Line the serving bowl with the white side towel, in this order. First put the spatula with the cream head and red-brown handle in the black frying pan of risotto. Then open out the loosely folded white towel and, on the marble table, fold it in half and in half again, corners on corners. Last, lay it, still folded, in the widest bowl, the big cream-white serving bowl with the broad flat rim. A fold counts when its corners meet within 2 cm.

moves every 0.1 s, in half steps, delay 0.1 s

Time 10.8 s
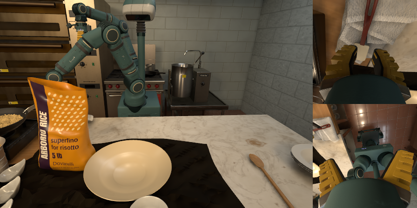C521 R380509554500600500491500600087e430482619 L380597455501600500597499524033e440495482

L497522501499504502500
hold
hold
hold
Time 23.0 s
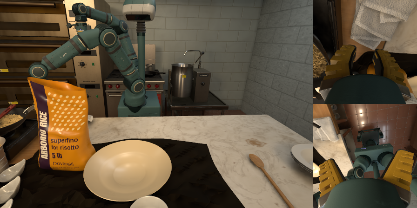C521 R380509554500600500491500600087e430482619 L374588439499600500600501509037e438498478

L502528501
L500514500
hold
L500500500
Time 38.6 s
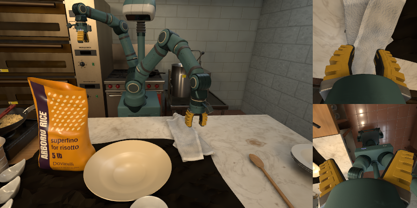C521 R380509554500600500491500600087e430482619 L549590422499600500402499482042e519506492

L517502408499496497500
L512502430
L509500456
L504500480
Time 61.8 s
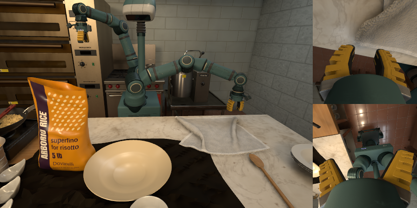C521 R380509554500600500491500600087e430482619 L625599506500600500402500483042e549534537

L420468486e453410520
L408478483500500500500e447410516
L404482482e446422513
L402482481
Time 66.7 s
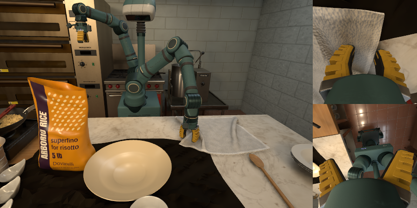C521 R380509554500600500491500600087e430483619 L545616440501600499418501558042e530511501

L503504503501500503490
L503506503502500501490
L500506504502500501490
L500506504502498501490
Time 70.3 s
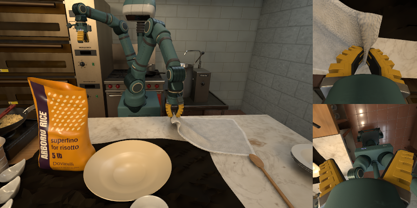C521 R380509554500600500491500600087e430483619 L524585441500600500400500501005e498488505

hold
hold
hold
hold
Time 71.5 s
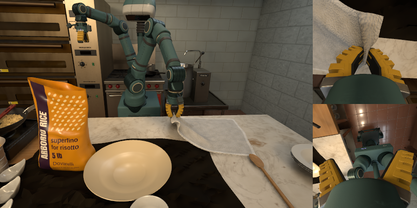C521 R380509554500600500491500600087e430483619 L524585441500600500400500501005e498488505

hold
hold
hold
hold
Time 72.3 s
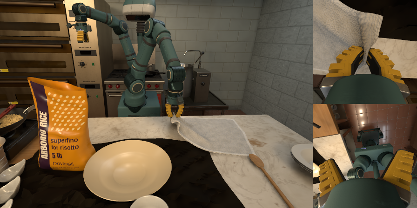C521 R380509554500600500491500600087e430483619 L524585441500600500400500501005e498488505

hold
hold
hold
hold
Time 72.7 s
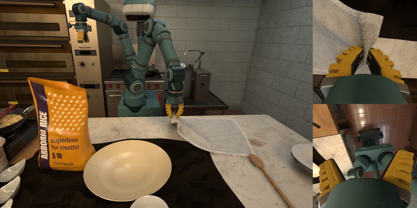C521 R380509554500600500491500600087e430483619 L524585441500600500400500501005e498488505

hold
hold
hold
hold
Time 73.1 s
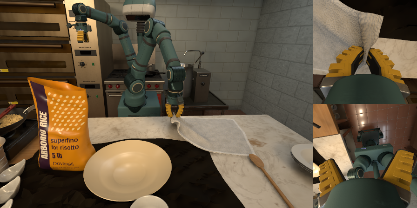C521 R380509554500600500491500600087e430483619 L524585441500600500400500501005e498488505

hold
hold
hold
hold
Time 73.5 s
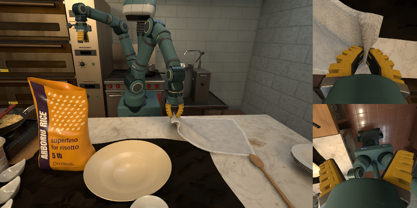C521 R380509554500600500491500600087e430483619 L524585441500600500400500501005e498488505

L498508493500498504500
L498518482500496511500
L495532468499494519500
L493546458499494525500
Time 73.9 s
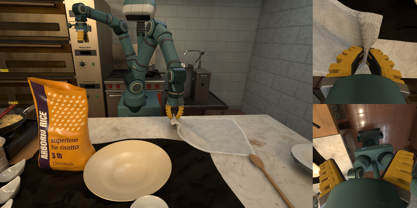C521 R380509554500600500491500600087e430483619 L524588438494600500400494499005e505492503

L490556453499494530500
L490560455499492530500
L488564459498492527500
L488560465498496523500
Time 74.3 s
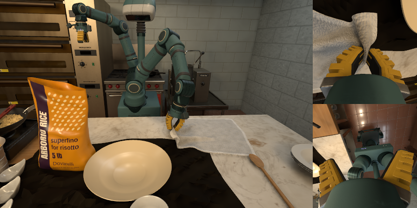C521 R380509554500600500491500600087e430483619 L522601428472596498404472493005e524507496

L489552474499498514500
L492542482499498508500
L494530489
L496516494500498500531
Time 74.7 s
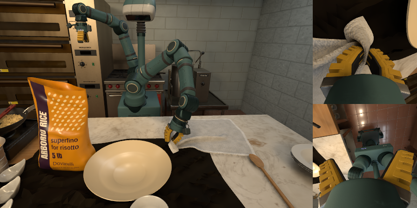C521 R380509554500600500491500600087e430483619 L519612423463593497408462492005e530517492

L499508497
hold
hold
hold
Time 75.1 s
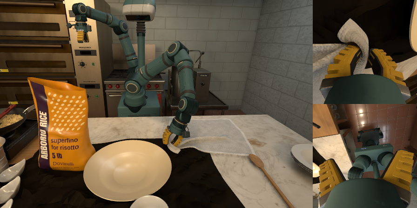C521 R380509554500600500491500600087e430483619 L519613422463593497408463491034e530517491

hold
hold
hold
L496498500
L491488501
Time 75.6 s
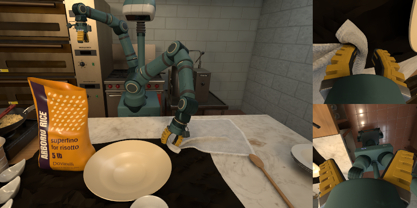C521 R380509554500600500491500600087e430483619 L519612422463593497407463491035e530517491

L487468501
L485446505500500500500
L496434520500500494500
L514436542501500486500e449432536
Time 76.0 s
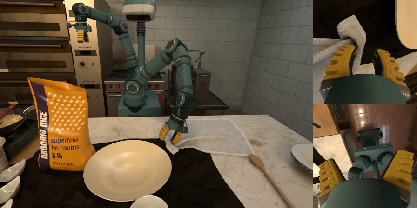C521 R380509554500600500491500600087e430483619 L517602424465594497407465491036e525509495

L530452566502498477500
L542468585503496471500
L545478593503496469500
L547480594505498472504
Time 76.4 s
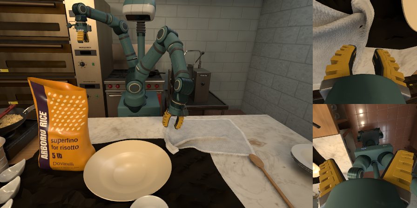C521 R380509554500600500491500600087e430482619 L525594441485599498402485488036e509493505

L548484596503498475500
L544488597503496482500
L542494602502496490500
L539498599501498496500
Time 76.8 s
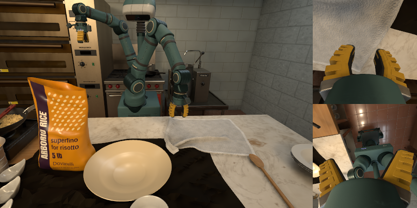C521 R380509554500600500491500600087e430482619 L533591460499600499401499486042e499486516

L539500599503496499500
L534500589502496501500
L523500567
L515500544500498500500
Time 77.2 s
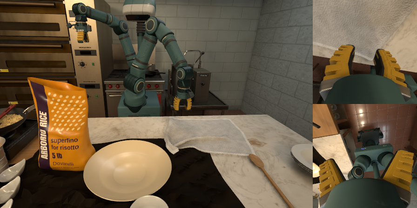C521 R380509554500600500491500600087e430482619 L541591482499600500401499484042e499485528

L509500521
L502500505
hold
hold
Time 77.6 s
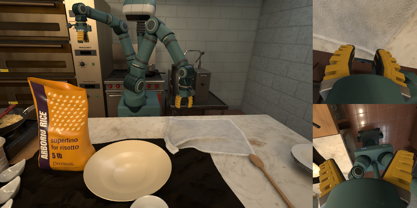C521 R380509554500600500491500600087e430482619 L542591485499600500401499483042e499485530

L513500494
L527502485500502500500
L547504473500506500500
L566502463500506500500
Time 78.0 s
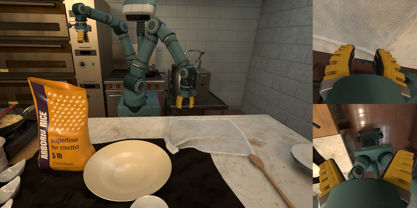C521 R380509554500600500491500600087e430482619 L546591483499600500401499484042e504487528

L580502456500506500500
L591504450501508498500
L594504447501510498500
L597504445501508498500
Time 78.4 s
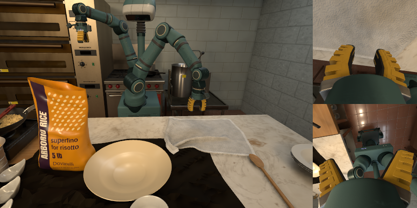C521 R380509554500600500491500600087e430482619 L564592473499600500401499490042e520497524

L598506446499508497500
L598508448496510499500
L596512447492510499500
L597516445488510497500
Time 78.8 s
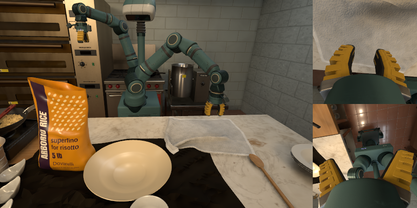C521 R380509554500600500491500600087e430482619 L586593462499600499400499497042e536512518

L597518445486510499500
L593520448483510500500
L584520456484510498500
L573518462486508499500
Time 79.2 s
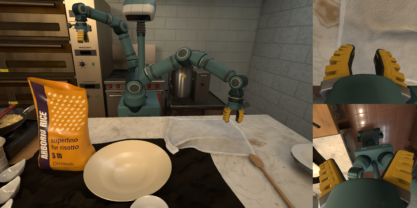C521 R380509554500600500491500600087e430482619 L606598450498599488400499505042e547534510

L551512473490506498500
L533508483493504497500
L516502491
L505500498498500499500
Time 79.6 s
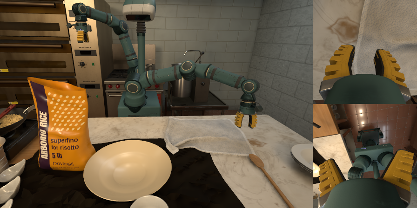C521 R380509554500600500491500600087e430482619 L616600445498598482400500509042e549545504

hold
hold
L504516506500502500500
L506534511503504499500
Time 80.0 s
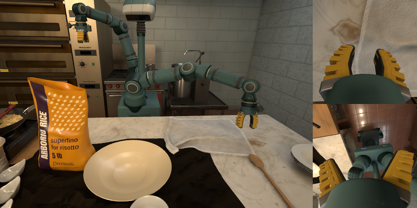C521 R380509554500600500491500600087e430482619 L617603446498598482401500510042e550546504

L508550514504506500500
L508558514504506500500
L505550510503504499500
L502536505
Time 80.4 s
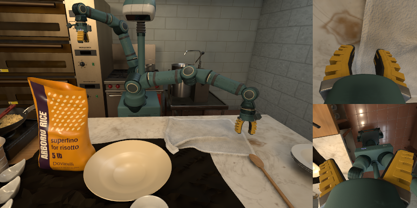C521 R380509554500600500491500600087e430482619 L618613448498599484401500514042e551551504

L501524503
L500516500500500500485
L500508500
L500504500500500500472
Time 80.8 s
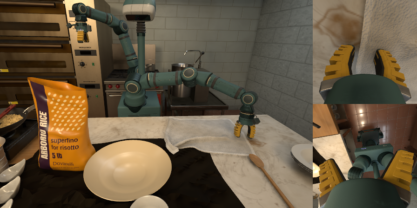C521 R380509554500600500491500600087e430482619 L618616448498599484401500514041e552553504

L499504502
L501504503500500500464
L503504503
L501504503
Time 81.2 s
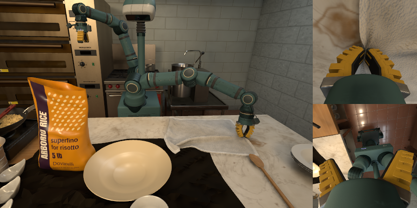C521 R380509554500600500491500600087e430482619 L618617449498599484401500514001e552553505

hold
hold
hold
hold
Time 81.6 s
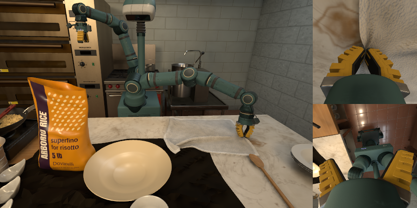C521 R380509554500600500491500600087e430482619 L618617449498599484401500514001e552553505

hold
hold
L504498501503500497500
L508490501507498492500
